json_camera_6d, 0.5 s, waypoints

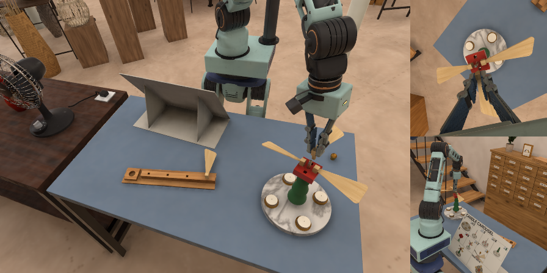R 289 27 625, 20 75 63, -65 -38 66, 12. Base. Camera 771, -9 -68 -73
{"arm": {"position": [0.289, 0.027, 0.625], "rotation": [-0.731, 0.540, -0.417, -0.653, -0.377, 0.657], "gripper": 0.012}, "base": [0.000, 0.000, 0.000]}

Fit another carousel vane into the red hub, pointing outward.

{"arm": {"position": [0.290, 0.032, 0.630], "rotation": [-0.737, 0.537, -0.411, -0.645, -0.376, 0.665], "gripper": 0.000}, "base": [0.000, 0.000, 0.000]}
